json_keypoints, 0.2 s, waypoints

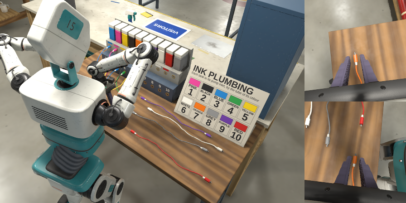R 256 -87 57, -9 -36 -93, -97 25 0, 24. L 364 331 63, 10 37 -93, 97 -25 0, 29. Base. Camera -577 -657 1071, 67 27 -69, 40 -91 3
{"right": {"points": [266.6, -43.6, 168.0, 276.8, -92.2, 56.6, 234.3, -81.3, 56.6]}, "left": {"points": [352.8, 286.8, 174.1, 387.8, 324.6, 63.0, 340.8, 336.8, 63.0]}, "base": [0.0, 0.0, 0.000]}

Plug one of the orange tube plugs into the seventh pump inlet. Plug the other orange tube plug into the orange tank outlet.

{"right": {"points": [266.4, -43.5, 168.1, 276.6, -92.1, 56.7, 234.1, -81.3, 56.7]}, "left": {"points": [352.4, 287.3, 169.4, 385.6, 325.1, 58.2, 342.4, 336.3, 58.0]}}
